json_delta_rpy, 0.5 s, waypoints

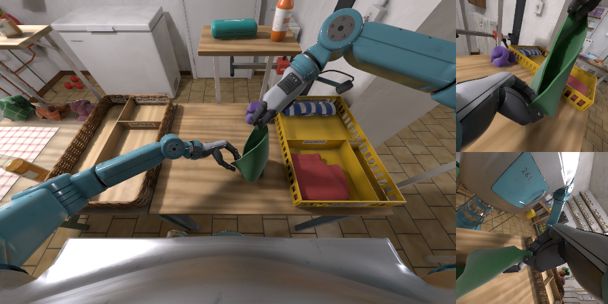R 418 -93 275, 10 27 -96, -66 74 13, 0, tips 18 41 123, 21 54 125, 4 55 124. L 386 -25 98, -47 -69 -56, -86 49 12, 23, tips 15 -28 125, 21 -66 126, 4 -66 126. Base. Head 0 57. Camera 127 0 582, 54 0 -84, 0 -100 0

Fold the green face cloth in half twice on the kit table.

{"right": {"position": {"x": 0.0, "y": 0.1, "z": 0.1}, "thumb": {"thumb_x": -0.6, "thumb_y": 13.0, "thumb_z": -5.9}, "index": {"index_x": -0.7, "index_y": -9.9, "index_z": -4.2}, "middle": {"middle_x": -0.2, "middle_y": -3.0, "middle_z": -2.1}}, "left": {"position": {"x": -0.2, "y": -0.6, "z": -0.2}, "grip": 0.15, "thumb": {"thumb_x": 0.0, "thumb_y": -3.4, "thumb_z": 0.0}, "index": {"index_x": 0.0, "index_y": 3.8, "index_z": 0.0}, "middle": {"middle_x": 0.0, "middle_y": 3.5, "middle_z": 0.1}}, "base": {"forward": 0.0, "left": -0.7, "turn_left": 0.0}, "head": {"pan": 0.4, "tilt": -0.4}}
